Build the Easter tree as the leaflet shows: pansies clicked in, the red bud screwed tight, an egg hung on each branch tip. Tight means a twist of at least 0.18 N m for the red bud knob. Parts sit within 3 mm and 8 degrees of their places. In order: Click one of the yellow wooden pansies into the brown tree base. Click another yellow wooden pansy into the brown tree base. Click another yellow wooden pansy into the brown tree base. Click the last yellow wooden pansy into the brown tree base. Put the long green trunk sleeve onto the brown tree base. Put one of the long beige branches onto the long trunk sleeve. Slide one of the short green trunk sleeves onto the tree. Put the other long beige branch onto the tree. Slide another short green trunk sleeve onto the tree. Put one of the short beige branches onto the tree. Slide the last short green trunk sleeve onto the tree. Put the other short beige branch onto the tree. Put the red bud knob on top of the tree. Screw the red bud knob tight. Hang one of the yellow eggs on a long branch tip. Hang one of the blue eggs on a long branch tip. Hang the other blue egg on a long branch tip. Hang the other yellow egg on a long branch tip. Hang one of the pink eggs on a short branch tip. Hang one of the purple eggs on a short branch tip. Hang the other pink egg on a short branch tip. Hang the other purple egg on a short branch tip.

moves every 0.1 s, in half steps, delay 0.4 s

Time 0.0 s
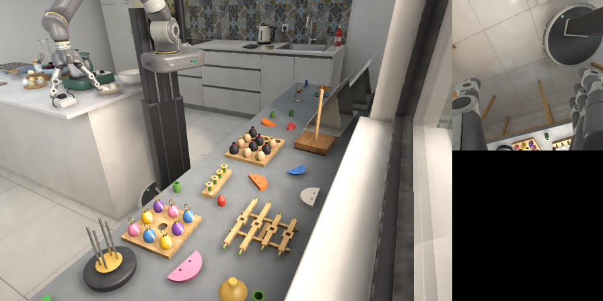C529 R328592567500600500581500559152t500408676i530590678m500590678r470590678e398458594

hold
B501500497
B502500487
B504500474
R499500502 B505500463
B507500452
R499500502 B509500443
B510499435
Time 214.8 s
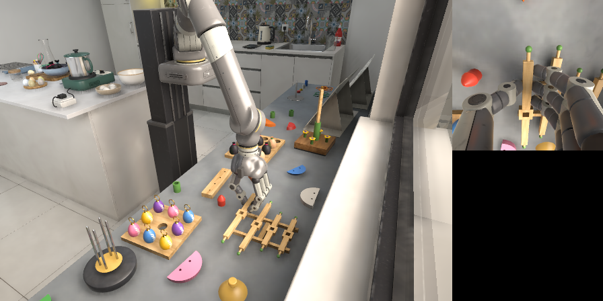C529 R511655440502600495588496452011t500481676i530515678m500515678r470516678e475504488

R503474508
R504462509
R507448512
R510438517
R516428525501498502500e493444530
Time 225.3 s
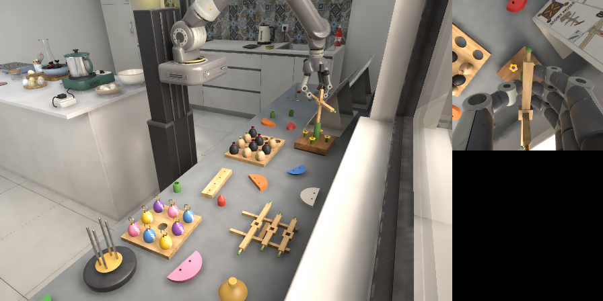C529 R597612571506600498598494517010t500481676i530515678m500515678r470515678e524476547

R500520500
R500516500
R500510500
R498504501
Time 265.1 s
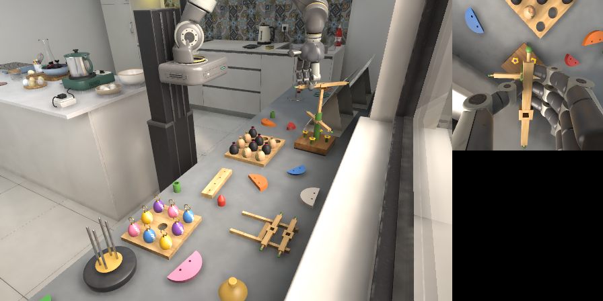C529 R583592552503600506483495598010t500482676i530516678m500515678r470516678e511460579

R500500500
hold
hold
hold
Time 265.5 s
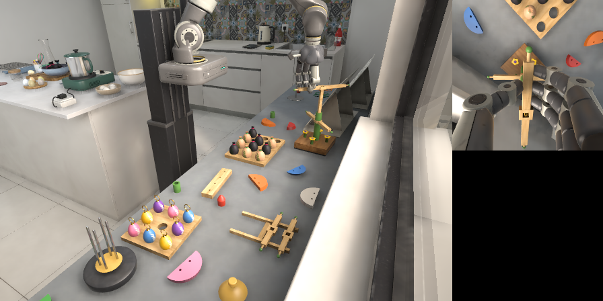C529 R583594552503600506483495598010t500482676i530516678m500515678r470516678e512461579

R500500500
R500502500
R500504500
R500504500
R500506500
R500506500
R500506500
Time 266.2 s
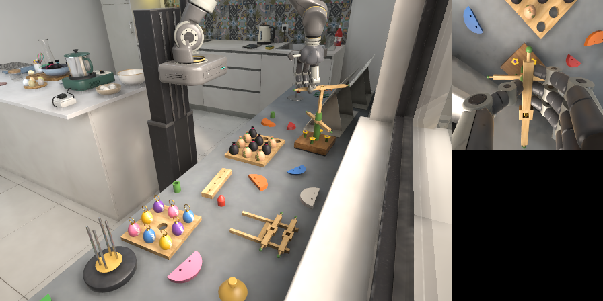C529 R583594552504600506483495598010t500482676i530516678m500515678r470516678e513461579

R499508498
R499510498
R499512498
R499514498
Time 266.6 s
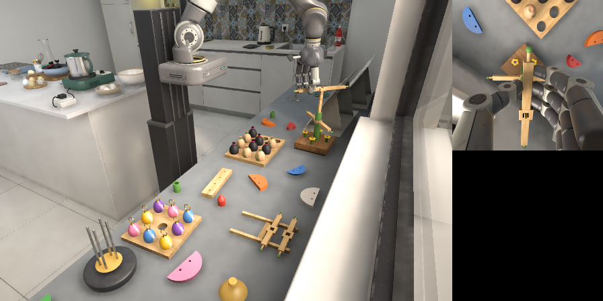C529 R584596552504600506483495598010t500482676i530516678m500515678r470516678e514462579

R499514498
R499514498
R499516498
R500514500
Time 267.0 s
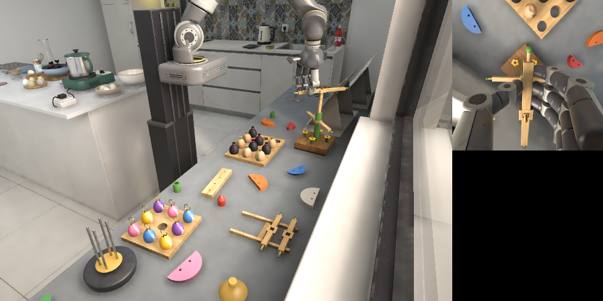C529 R583598552504600506483495598010t500482676i530515678m500515678r470516678e515463579

R500512500
Rt500512495m500489496
hold
hold
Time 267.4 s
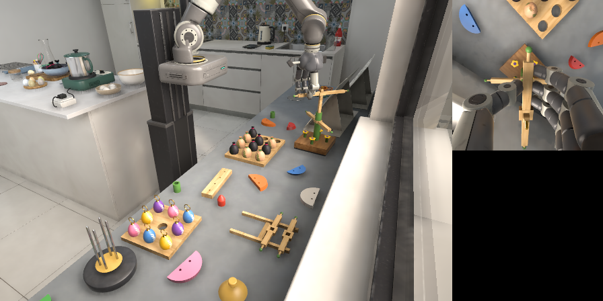C529 R584602552504600506483495598010t500482676i530515678m500515678r470516678e517464579

R499502498
R499506498
R498510501
R498516501
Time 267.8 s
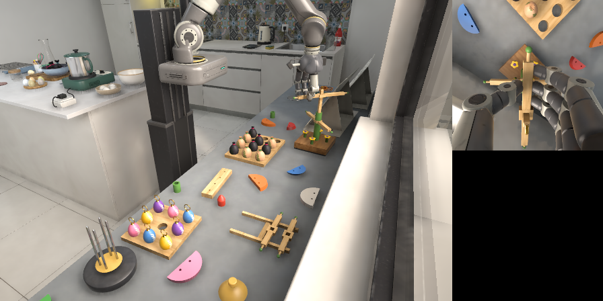C529 R584603552504600506483495598010t500481676i530515678m500515678r470516678e518464579

R498520501
R497524500
R499524498
R500524500
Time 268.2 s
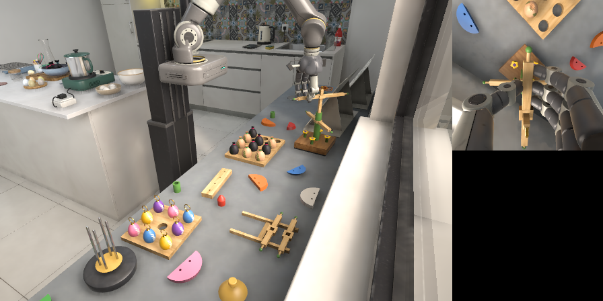C529 R583605552504600506483495598010t500481676i530515678m500515678r470516678e519465579

R498524501
R498524501
R498522501
R498522501
